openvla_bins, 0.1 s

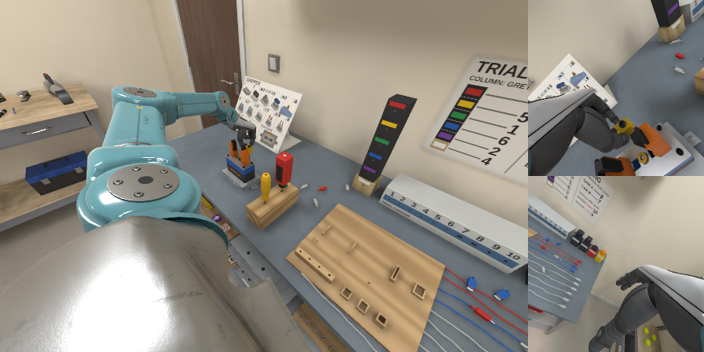R 501 342 -128, 0 76 65, 87 -32 37, 96, tips 15 -12 123, 21 106 124, 4 106 125. L -67 -121 823, -1 77 64, -74 42 -52, 8, tips 15 -30 125, 15 -62 126, 7 -45 63. Base. Head 61 40. Camera 583, 0 -76 -65

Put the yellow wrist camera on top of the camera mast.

128 128 128 128 128 128 255 128 128 128 128 128 128 128 128 128 128 129 129 128 128 128 0 128 128 128 128 128 128 128 128 128 128 128 128 128 128
